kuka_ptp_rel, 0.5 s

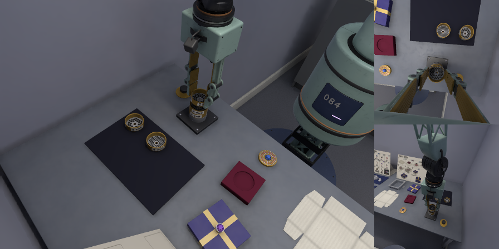R joints 31 35 133 0 13 -31, 503 -287 898, 0 0 -100, 0 -100 0, 57. Torso joints 152. Camera 920 43 1422, -46 -41 -79, -73 68 7

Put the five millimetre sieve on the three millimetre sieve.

PTP_REL {A1 0.00, A2 1.22, A3 0.14, A4 -0.04, A5 -1.36, A6 0.04}
GRIP(49.2)
